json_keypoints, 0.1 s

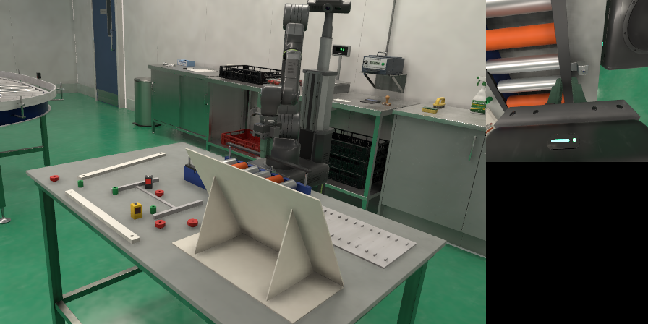R 293 100 121, 1 0 -100, -100 1 -1, 18. Base. Camera 1420 1067 569, -69 -66 -31, -71 71 6
{"arm": {"points": [292.3, 100.2, 240.5, 312.0, 99.6, 120.7, 274.0, 99.9, 120.4]}, "base": [0.0, 0.0, 0.000]}

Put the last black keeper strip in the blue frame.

{"arm": {"points": [292.3, 100.7, 229.3, 306.1, 100.2, 109.4, 280.0, 100.3, 109.2]}, "base": [-0.1, 0.0, 0.000]}
